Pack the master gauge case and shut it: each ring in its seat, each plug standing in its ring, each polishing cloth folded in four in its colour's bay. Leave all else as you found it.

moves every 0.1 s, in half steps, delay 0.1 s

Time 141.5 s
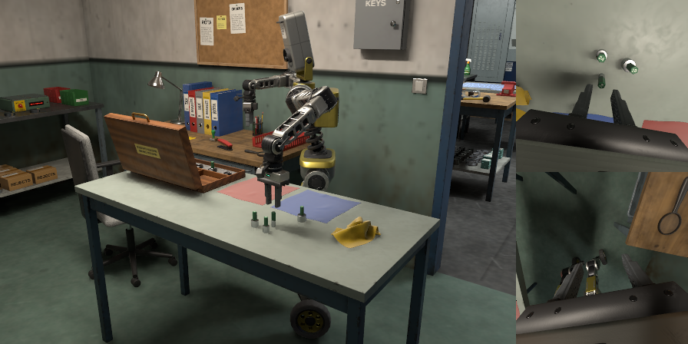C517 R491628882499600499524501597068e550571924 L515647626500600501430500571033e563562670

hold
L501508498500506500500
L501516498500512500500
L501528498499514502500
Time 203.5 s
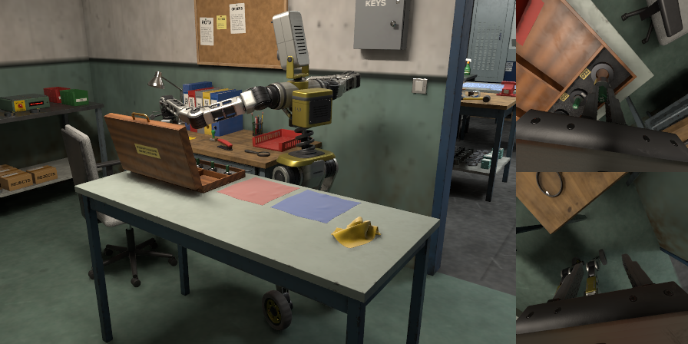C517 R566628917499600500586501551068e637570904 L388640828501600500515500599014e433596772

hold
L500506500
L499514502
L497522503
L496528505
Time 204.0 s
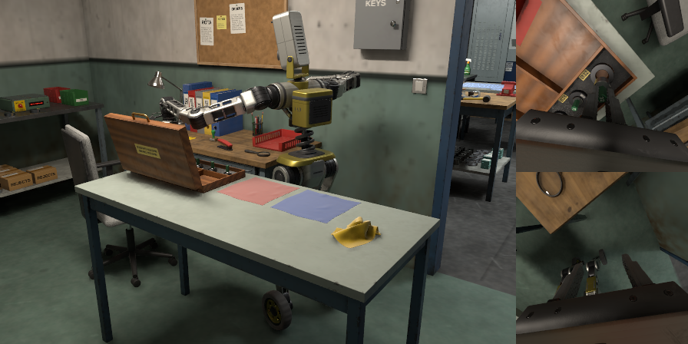C517 R566628917499600500586501551068e637570904 L388643828501600500514500599014e433597773

L496532505
L497532503
L499524502
L500514500
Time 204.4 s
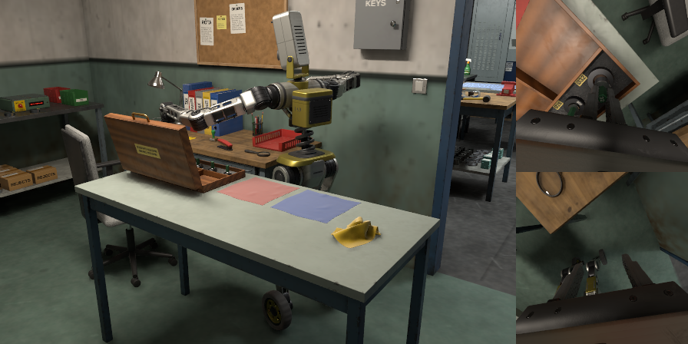C517 R566628917499600500586501551068e637570904 L387650829501600500515500599014e434599774

hold
L500500500
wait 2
L503500500
L504500498
L504502495
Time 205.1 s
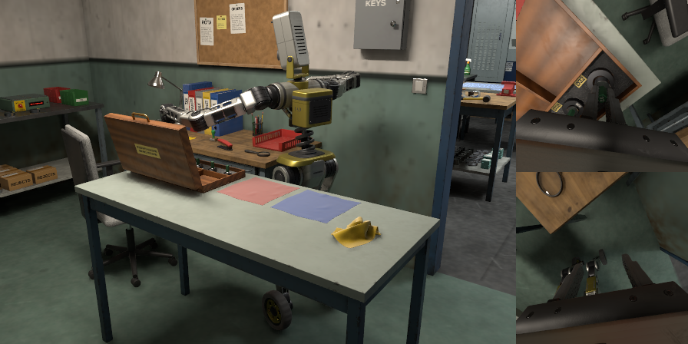C517 R566628917499600500586501551068e637570904 L388651829501600500515500599014e434600774

L503506497
L501508498
L500508500
L500506500
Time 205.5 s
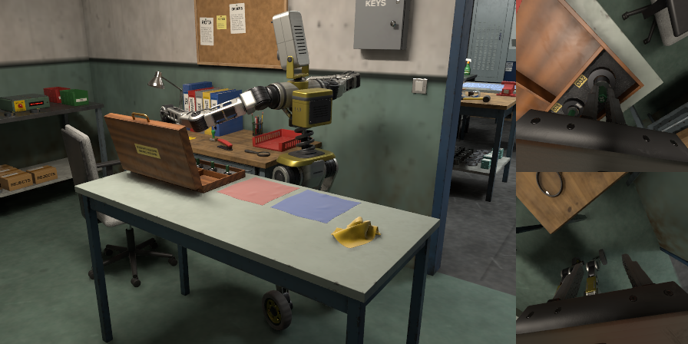C517 R566628917499600500586501551068e637570904 L388652828501600500515500599014e435600773

L500506500
L500508500
L500508500
L500508500
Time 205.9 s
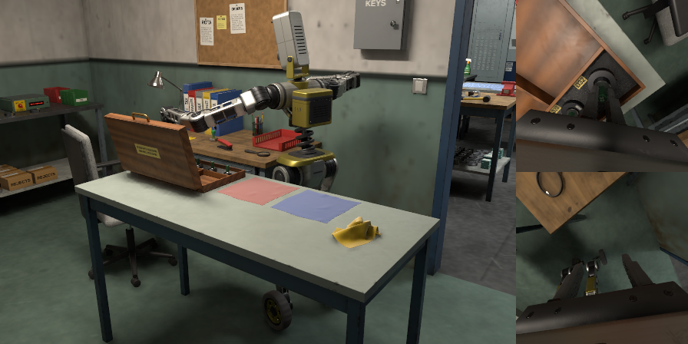C517 R566628917499600500586501551068e637570904 L388654828501600500515500599014e435601773

L500510500
L500510500
L500508500
L500508500
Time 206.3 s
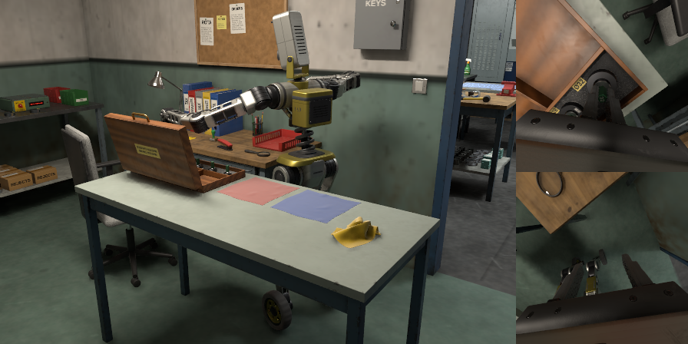C517 R566628917499600500586501551068e637570904 L388656828501600500515500599014e435602773

L500508500
L500506500
hold
hold
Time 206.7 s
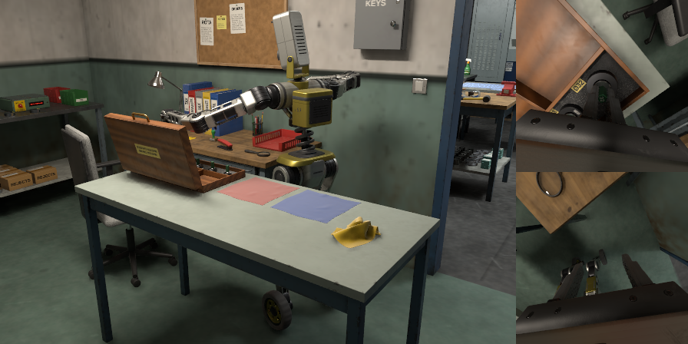C517 R566628917499600500586501551068e637570904 L388657828500600500515500599014e435602773

L500500500
hold
hold
hold
L500502500500500500522
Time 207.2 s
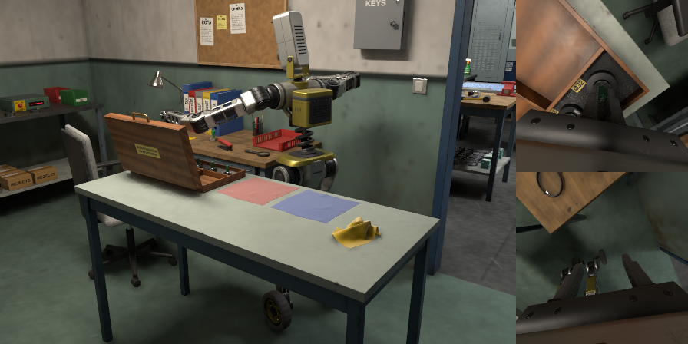C517 R566628917499600500586501551068e637570904 L388657828500600500515500599014e435602773

hold
hold
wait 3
L500492500
L498476499
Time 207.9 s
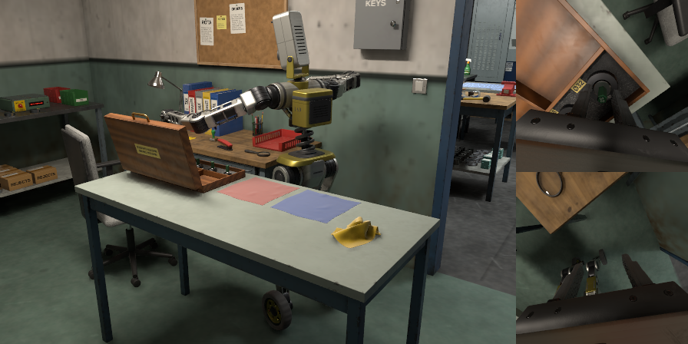C517 R566628917499600500586501551068e637570904 L388657828501600500515500599036e435602773

L499456502
L500440503
L508430507500502500500
L523426507500508500500
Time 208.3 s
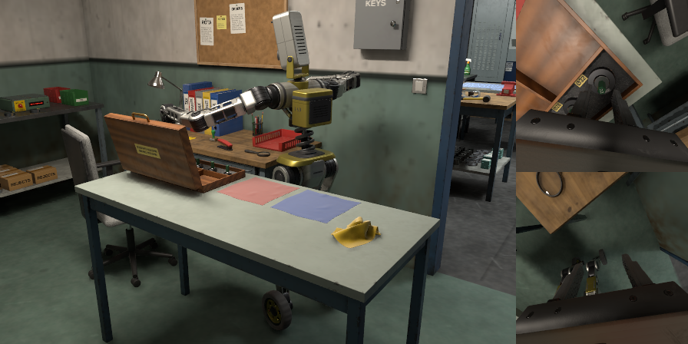C517 R566628917499600500586501551068e637570904 L388647828500600500515500599036e434598773

L539436510500516500500
L558462518500524500500
L571482525500530500500
L574490524498530499500
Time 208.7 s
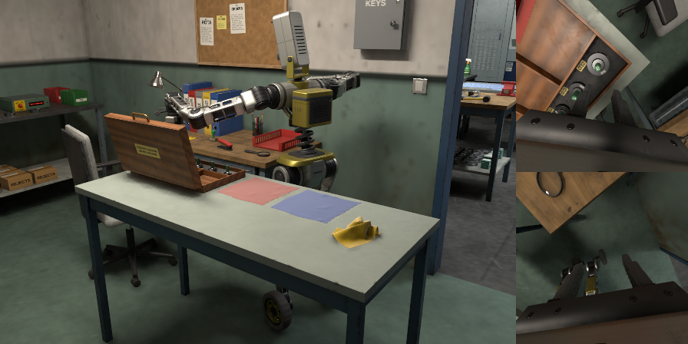C517 R566628917499600500586501551068e637570904 L398635832500600500529500596036e434597770

L574492524498530499500
L574490527501530498500e498494499
L573490529501530498500e496486502
L572490527500530500500e496492510
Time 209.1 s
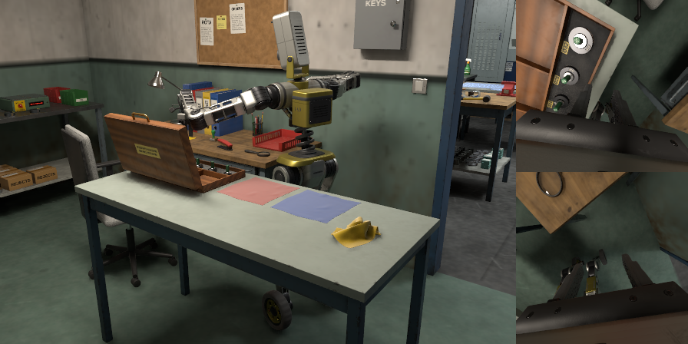C517 R566628917499600500586501551068e637570904 L415633837500600500550500587036e433596770

L572490527500530500500e497492516
L573490529500530497500e496490520
L574490527500530497500e495488524
L573490523500530500500e495490524
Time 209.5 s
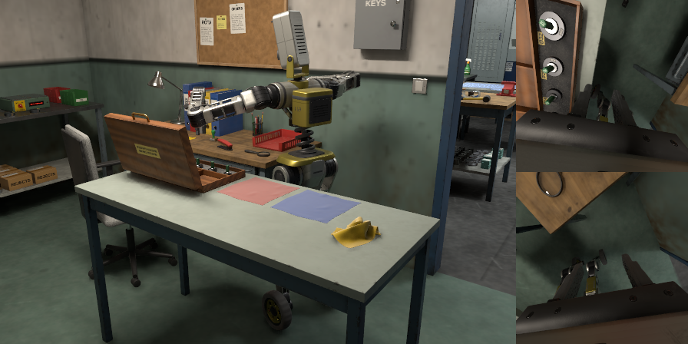C517 R566628917499600500586501551068e637570904 L429631843500600500566500575036e433595773

L568488522500530500500e495486524
L562492520500526500500e496486526
L554494517501522498500e498484524
L544496514501516498500e499486520
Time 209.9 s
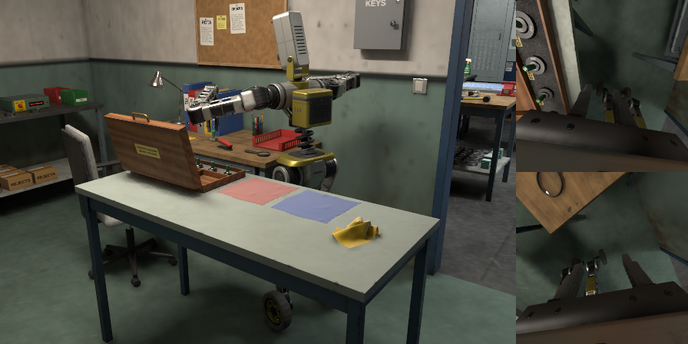C517 R566628917499600500586501551068e637570904 L444629848499600500581501558036e432592779

L529496509500510500500e500492516
L513498503
L504500501498502499500
L500500500
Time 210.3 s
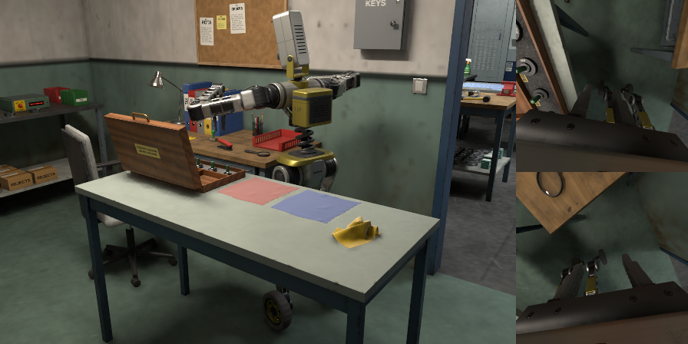C517 R566628917499600500586501551068e637570904 L451628850499600500586500551036e432590782

hold
hold
R495500496499502502500
R487500491495504506500
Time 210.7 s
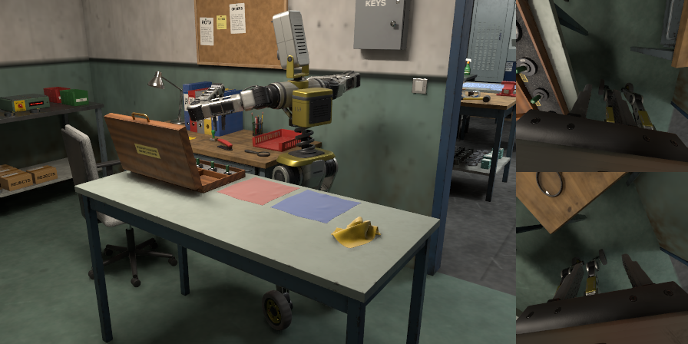C517 R566628916499600500587501550068e637570904 L451628850500600500586500551036e432590782

R476500482491508511500
R467498474485514514500
R458496466482518518500
R447492460477524520500
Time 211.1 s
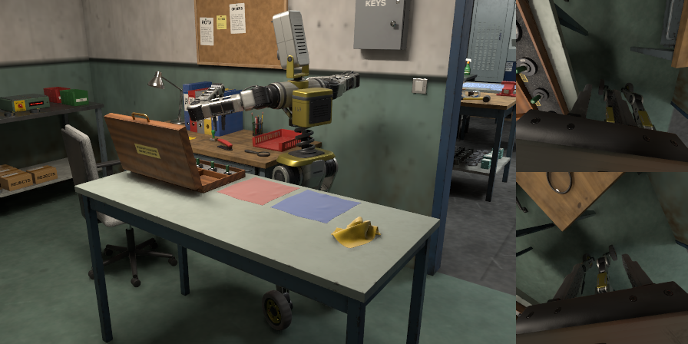C517 R560628912490599492590513543068e637570905 L450628850500600500586500551036e432590782

R438486452470528522500e489496506
R429478447463534524500e489494506
R425468443457540526500e490498505
R419456444449544525500e488500508
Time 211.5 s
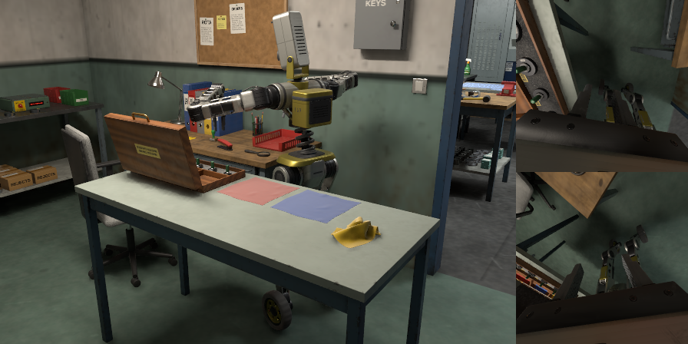C517 R546624901470591473592535515068e634570906 L450628850500600500586500551036e432590782

R415444445442550524500e489500506
R411436450434554522500e485500508
R411424460426558518500e485502508
R410416475417562513500e484502510
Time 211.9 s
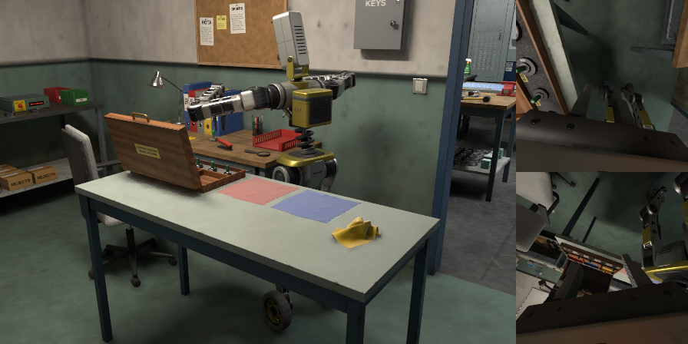C517 R524609889438563453578542453068e630570908 L450628850500600500586500551036e432590782

R413412491410564509500e482500508
R417412510404566504500e482500508
R423418531398566499500e481504510
R430430551392566497500e478502510
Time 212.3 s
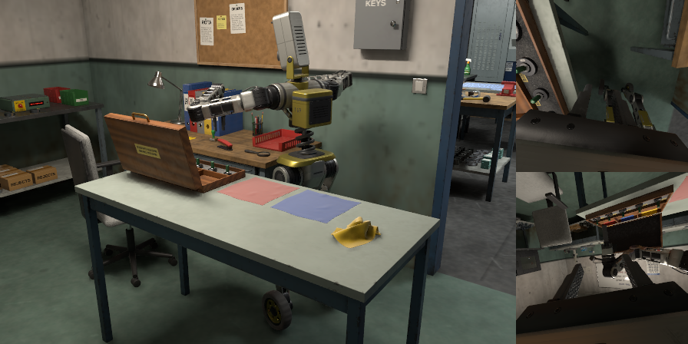C517 R506590890414527458541490409068e626570911 L450628850500600500586500551036e432590782

R438448568388566496500e479504509
R449470580384566490500
R460492587384566487500
R472512587387566487500
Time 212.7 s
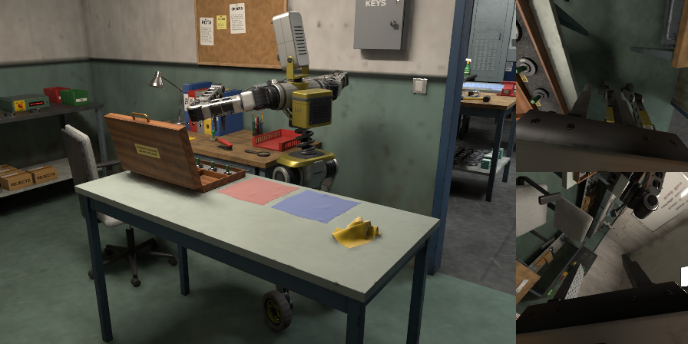C517 R494583907401511491497419442068e621569912 L450628850500600500586500551036e432591782

R485536582394566485500
R498552572399564482500
R513562556406562480500
R524570539416560478500
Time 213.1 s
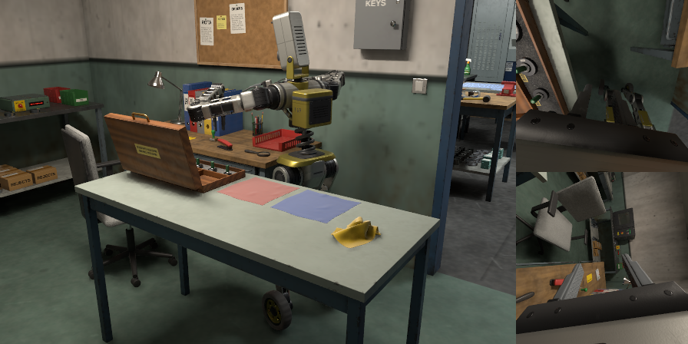C517 R494593922408530524475406523068e616569914 L450628850500600500586500551036e432591782

R536576520423558473500
R544578504430556468500
R551576486437552466500
R558570473441548465500
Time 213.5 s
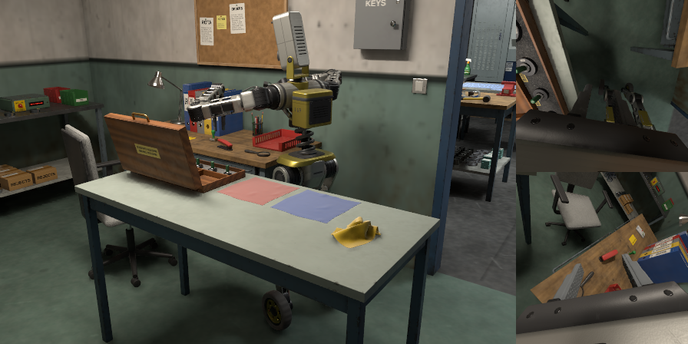C517 R503610924431565533480440577068e612568915 L450628850500600500586500551036e432591782

R561562463446544464500
R563552457453540462500e483502504
R565542453459536462500
R562532453465532464500
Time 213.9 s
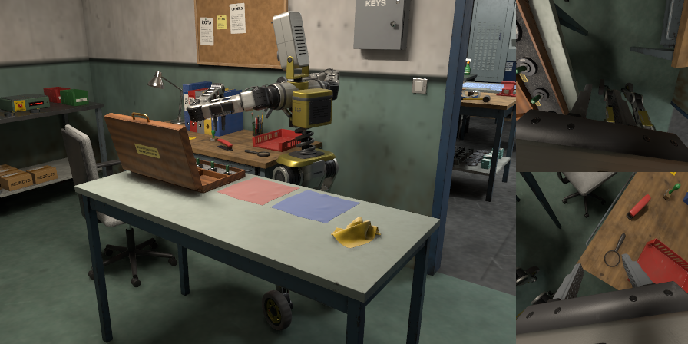C517 R517622914462590521496476597068e609567916 L450628850500600500586500551036e432590782

R558522455471526467500
R554512456475522468500
R547506461479518472500
R539502467484514476500
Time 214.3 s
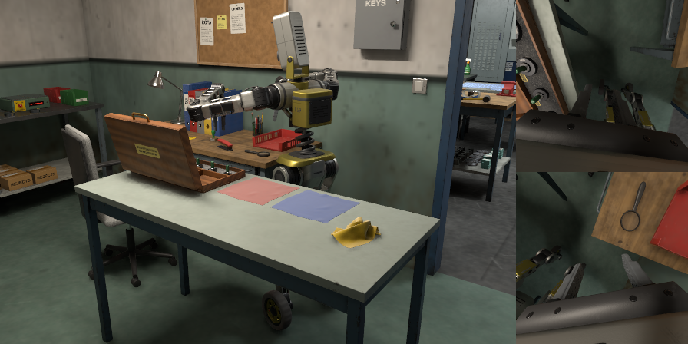C517 R529625905487599507511495599068e606566916 L450628850500600500586500551036e432591782

R531500474489510480500
R524500481492508485500
R516500487495504490500
hold
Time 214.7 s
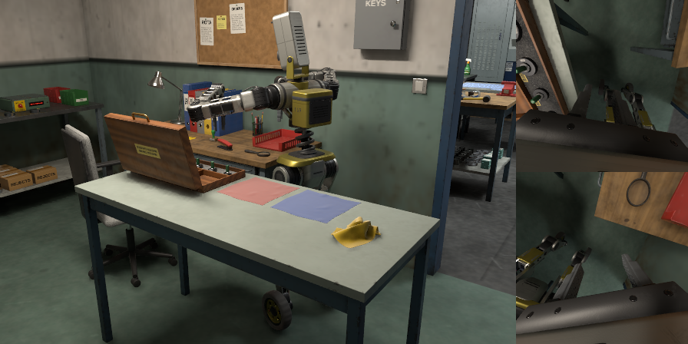C517 R535625900499600501516499599068e605566916 L450628850500600500586500551036e432591782

R501500498498500499500
hold
hold
B499500503
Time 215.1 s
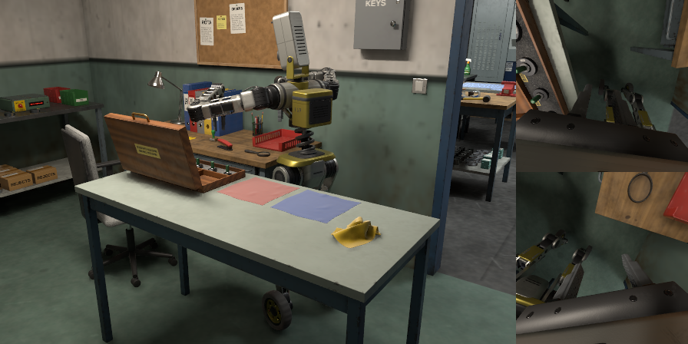C517 R535625900500600500516500599068e605566916 L450628850500600500586500551036e432591782

B496500512
B492500526
B488500541
L500500497 B485499553
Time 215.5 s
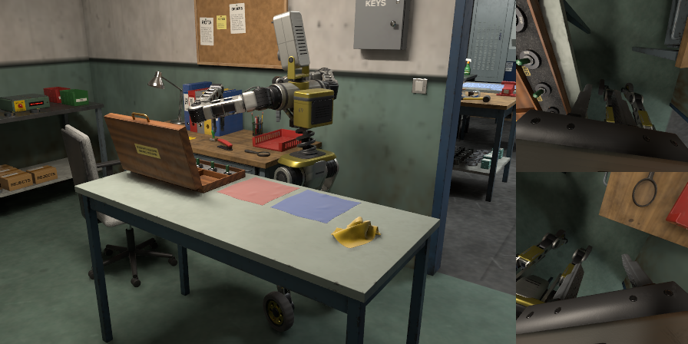C517 R529625896500600500509500600068e598566917 L449628839500600500582500557036e435591771

R498500499 L500500497 B482499562
B479499568
L500498497 B478499571
B479498571
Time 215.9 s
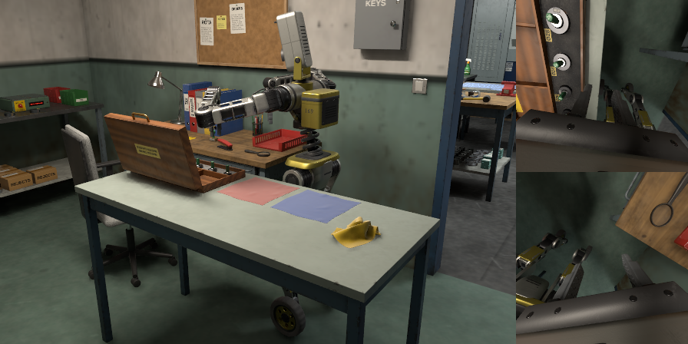C517 R516625881500600500489500599068e579566916 L449628809500600500569500572036e449590739

R500500500 B480498568
B482499562
B484499553
B488499541
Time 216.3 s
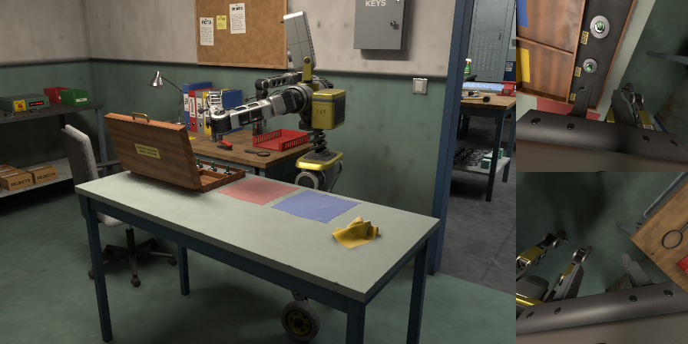C517 R507625866500600500470500595068e562566912 L455628782500600500554500584036e469590714

R500500503 L500500503 B492500528
L499502504500500500500 B496500514
R500500503 L499502504 B499500505
L500500503 B500500506
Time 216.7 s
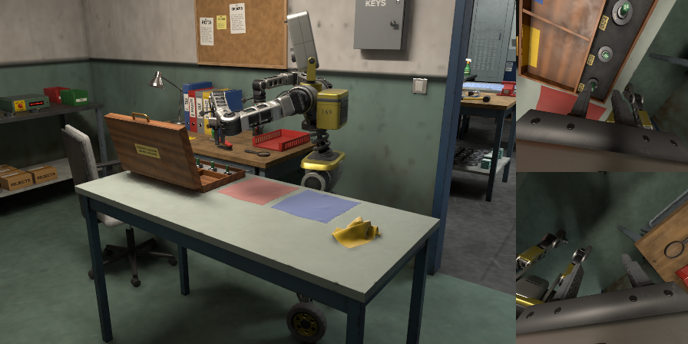C517 R505625861500600500465500594068e558566910 L457628775500600500549500587036e475591707

B500500513
B499500521
R500500497 L500500497 B499500528
B499500534
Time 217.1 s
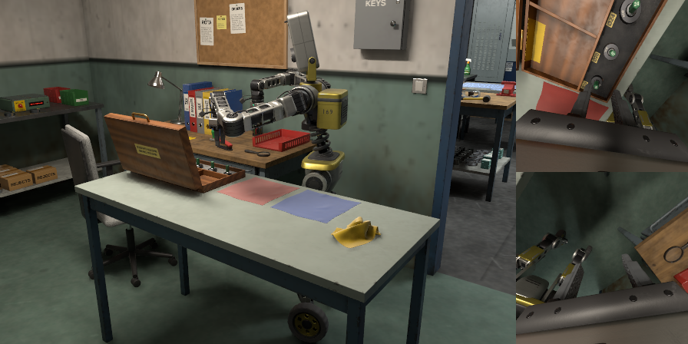C517 R501625857500600500459500591068e551566909 L458628768500600500544500590036e480590702

B499500540
R498500499 B498500545
B498500551
L501500498 B498500556
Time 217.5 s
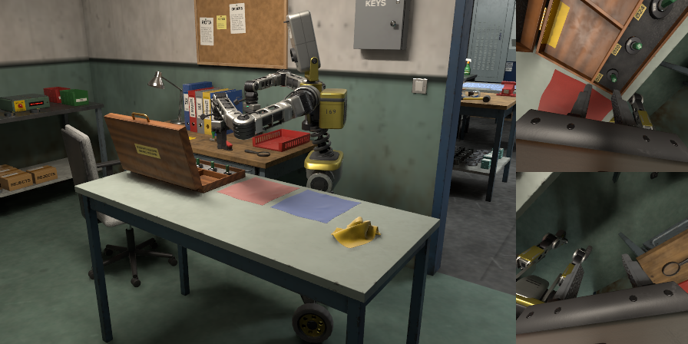C517 R492625846500600500447500585068e534566904 L462628752500600500531500595036e493590689

B498500561
B498500565
B498500569
B498500573
